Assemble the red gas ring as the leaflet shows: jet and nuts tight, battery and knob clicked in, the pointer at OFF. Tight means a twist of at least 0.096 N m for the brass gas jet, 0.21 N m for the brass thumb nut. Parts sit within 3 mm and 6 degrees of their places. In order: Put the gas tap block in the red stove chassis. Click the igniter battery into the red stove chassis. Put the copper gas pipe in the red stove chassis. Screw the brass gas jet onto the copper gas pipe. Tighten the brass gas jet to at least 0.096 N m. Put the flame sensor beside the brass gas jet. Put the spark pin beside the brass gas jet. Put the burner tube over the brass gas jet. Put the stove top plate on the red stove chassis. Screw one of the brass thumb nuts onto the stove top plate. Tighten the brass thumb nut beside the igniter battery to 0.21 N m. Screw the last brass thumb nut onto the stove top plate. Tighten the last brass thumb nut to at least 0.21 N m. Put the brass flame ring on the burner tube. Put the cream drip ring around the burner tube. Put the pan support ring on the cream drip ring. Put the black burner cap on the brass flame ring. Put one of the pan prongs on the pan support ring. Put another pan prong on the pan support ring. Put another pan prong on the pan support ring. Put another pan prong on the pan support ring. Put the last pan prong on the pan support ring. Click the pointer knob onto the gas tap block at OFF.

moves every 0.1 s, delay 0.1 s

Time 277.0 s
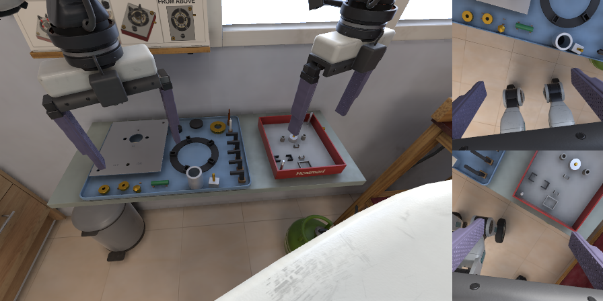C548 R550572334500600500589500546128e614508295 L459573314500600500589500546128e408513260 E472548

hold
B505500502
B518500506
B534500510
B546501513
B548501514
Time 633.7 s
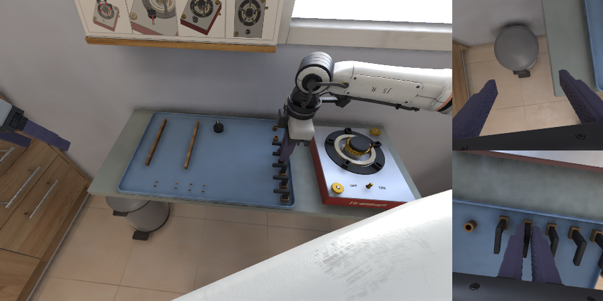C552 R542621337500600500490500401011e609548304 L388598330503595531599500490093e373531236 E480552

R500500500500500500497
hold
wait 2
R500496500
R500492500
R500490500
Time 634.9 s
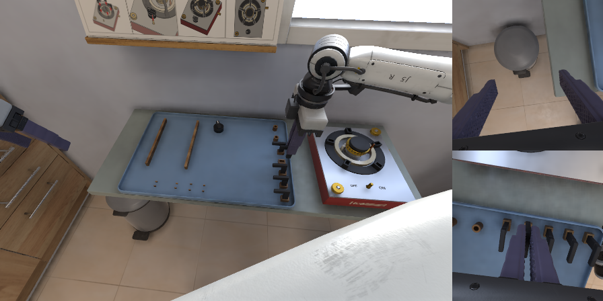C552 R549610338500600500493500400007e615543299 L388598330503595531599500490093e373531236 E480552

R529480503500495500500
R532485503499496500500
R533488504499496500500
R533489504500496500500
R533488504500496499500
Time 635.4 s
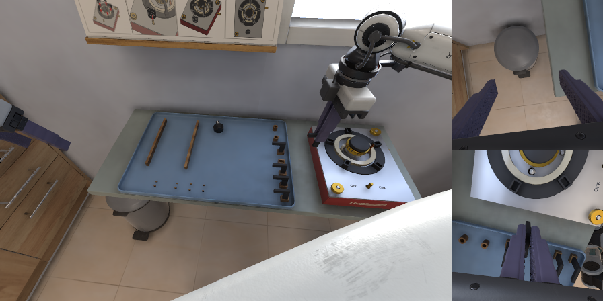C552 R564602339500600499501499400007e622539291 L388598330503595531599500490093e373531236 E480552

R533488504500495499500
R536493504500495500500
R541498504500495500500
R543500503500495499500
R543499502500495499500
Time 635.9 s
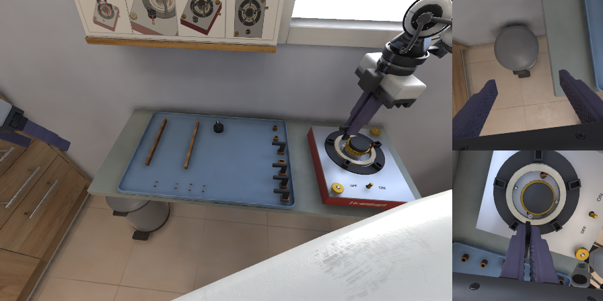C552 R584597341500600500510500401007e628536281 L388598330503595531599500490093e373531236 E480552

R542499503500495500500
R540500503500495500500
R530504502500496499500
R520508501500497499500
R515510502
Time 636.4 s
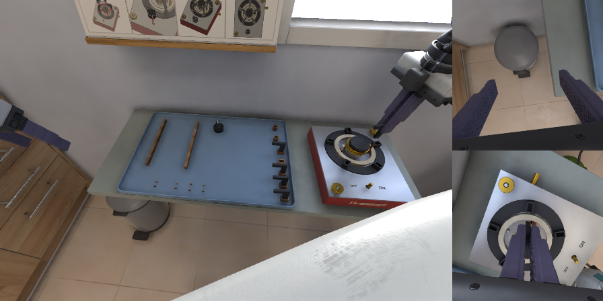C552 R606598343500600499520499402007e631534272 L388598330503595531599500490093e373531236 E480552

R513509502501498500500
R508508501
R502507500
R499506500
R499506501
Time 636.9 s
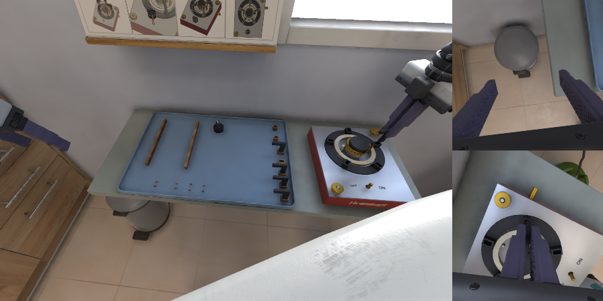C552 R611603343500600500522500402007e632534271 L388598330503595531599500490093e373531236 E480552

hold
R500501500
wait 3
R499500500
R499501500
hold
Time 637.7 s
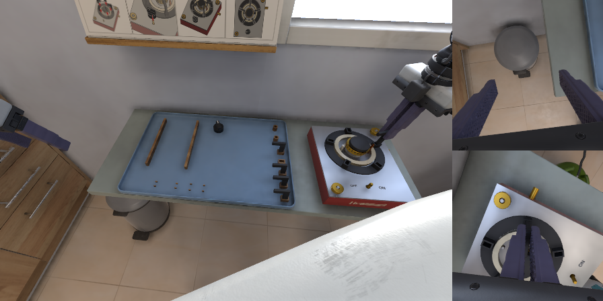C552 R610604343500600500522500402007e632534271 L388598330503595531599500490093e373531236 E480552

R500502501
R500502501
R500503500
hold
R500501499
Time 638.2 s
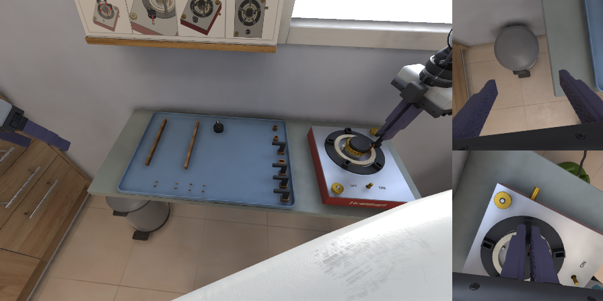C552 R610605344500600500522500402007e632534271 L388598330503595531599500490093e373531236 E480552

R500502500
hold
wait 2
R500500500
R500502500
R500503500
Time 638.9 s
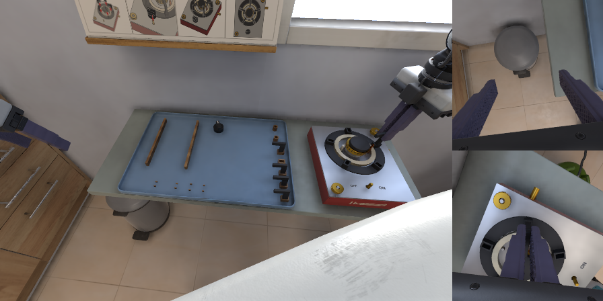C552 R610606344500600500522500402007e632534272 L388598330503595531599500490093e373531236 E480552

R500502500
R500502500
R500502500
R500502500
R500502500
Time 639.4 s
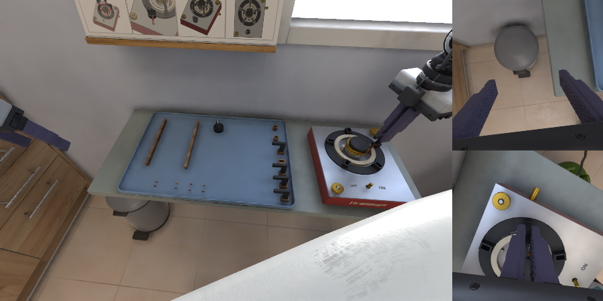C552 R610608343500600500522500402007e632534272 L388598330503595531599500490093e373531236 E480552

R500502500
R500502500
R500503500
R500504500
hold
hold
R500502500
R500501500
R500500500
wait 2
R500500500500500500515
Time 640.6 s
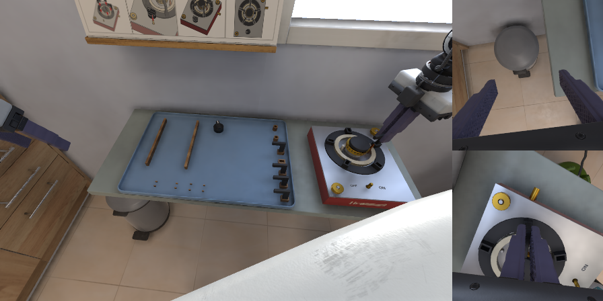C552 R610608344500600500522500402007e632534272 L388598330503595531599500490093e373531236 E480552

hold
hold
hold
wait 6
R500498500
R500493500
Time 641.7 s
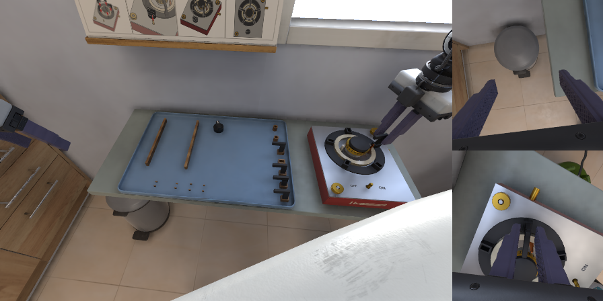C552 R610608343500600500522500402022e632534272 L388598330503595531599500490093e373531236 E480552

R500488500
R500487500
R500488500
R500489499
R500491499
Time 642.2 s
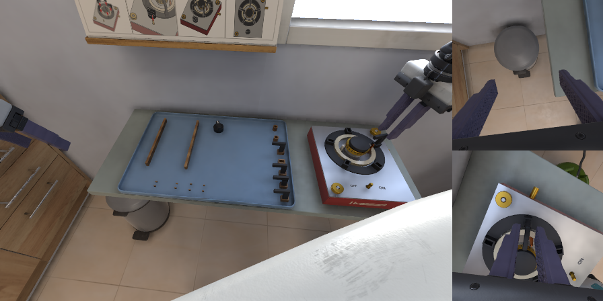C552 R611601343500600500522500402022e632533271 L388598330503595531599500490093e373531236 E480552

hold
hold
hold
hold
R482500501500503500500
R464501502500506500500
